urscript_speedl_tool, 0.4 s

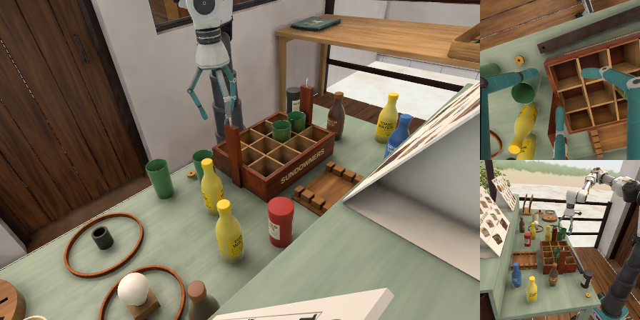R -91 381 724, 0 100 0, 100 0 -10, 75, tips 0 -44 199, 38 22 199, -38 22 199. Base. Camera 566, -6 60 80, 100 9 0

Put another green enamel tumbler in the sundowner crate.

speedl(in_tool([-0.169, -0.081, 0.076, 0.00, 0.00, 0.42]), a=5)
rq_move(145)
set_thumb([0.000, 0.000, 0.000])
set_index([0.000, 0.000, 0.000])
set_middle([0.000, 0.000, 0.000])
set_base([0.000, 0.000, 0.000])
